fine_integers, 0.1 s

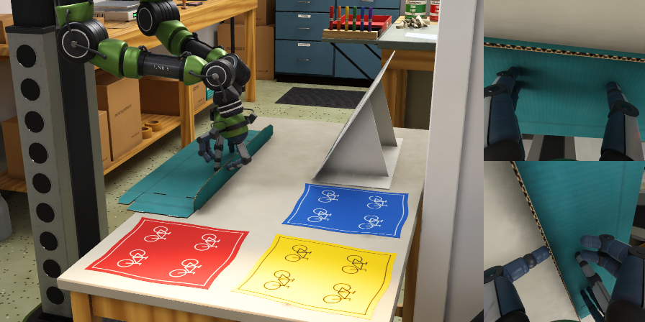R 442 -153 40, -32 5 -95, -93 15 33, 40, tips 0 -28 128, 12 29 130, -12 29 130. L 412 -16 16, 0 1 -100, 0 -100 -1, 126, tips 0 75 146, 12 -74 146, -12 -74 146. Base. Camera 1026 -1644 621, -31 89 -34, 95 33 -1
44237,-15289,4000,18864,-22055,-3709,3985,0,-2752,12809,1152,2943,13014,-1151,2943,13014,41183,-1626,1564,-31347,-51,-30,12610,0,7547,14553,1151,-7430,14640,-1152,-7438,14636,0,0,0

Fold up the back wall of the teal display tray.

44995,-15337,3580,18826,-22066,-3718,3538,0,-2352,12709,1151,2969,13023,-1152,2969,13023,41078,-1378,114,-31029,-181,38,11818,0,6762,14897,1151,-6471,14948,-1151,-7080,14841,10,-1,-1
